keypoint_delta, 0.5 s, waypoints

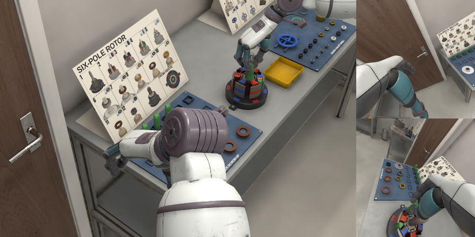R 253 1062 1295, 0 100 0, -93 0 -37, 5, tips 21 45 153, 35 71 155, 9 70 153. L -60 805 612, 0 100 0, 86 0 -51, 119, tips 21 14 152, 30 -130 154, 6 -130 154. Camera 1242, 0 72 70, 100 0 0

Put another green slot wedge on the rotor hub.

R501513502496499499506499503t502506498i498493498m500497498 L499501500500499500500499500
